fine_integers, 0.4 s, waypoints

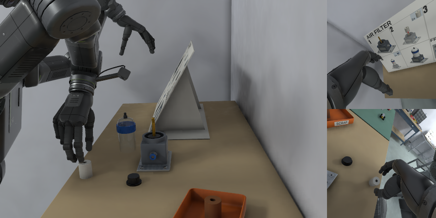R 283 -198 62, 0 0 -100, -41 -91 0, 50, tips 15 15 124, 24 79 125, 7 79 125, -10 40 66, -21 39 59. L 504 320 238, 0 0 -100, -100 0 0, 96, tips 15 12 123, 21 -106 124, 4 -106 125, -13 -107 122, -28 -104 102. Base. Camera 309 -964 357, 21 94 -26, 97 -23 -4
28331,-19759,6235,-30684,6618,-4,4956,1452,1456,12403,2357,7895,12521,672,7930,12502,-961,4041,6573,-2134,3936,5939,50350,32024,23797,22197,-22194,0,9600,1502,1198,12309,2112,-10565,12424,401,-10619,12530,-1256,-10691,12154,-2816,-10436,10223,0,0,0

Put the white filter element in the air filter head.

28416,-20177,2932,-30691,6621,1,3402,1553,2321,12353,2356,7360,12522,620,7403,12452,-962,4044,6471,-2126,3941,5840,50357,32014,23794,22193,-22191,1,9600,1501,1198,12309,2112,-10565,12424,401,-10619,12530,-1256,-10691,12154,-2816,-10436,10223,-8,-11,-1
